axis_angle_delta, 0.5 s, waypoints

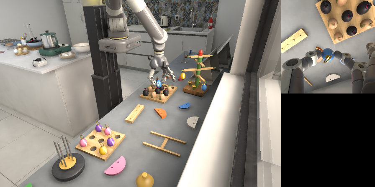R 411 -92 967, 0 0 -100, 49 87 0, 32, tips 0 -29 176, 30 105 171, 0 26 178, -30 106 171. Base. Camera 840 -1044 1451, -45 76 -48, 87 49 -3

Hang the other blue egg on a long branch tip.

position: -1.1 12.2 0.1; rotation: 0.01 -0.01 1.00 35.0; gripper: 1.7; thumb: 0.0 0.4 -0.1; index: 0.0 0.0 -0.1; middle: 0.0 -0.6 -0.2; ring: 0.0 0.0 0.0
base: 0.0 0.0 0.0
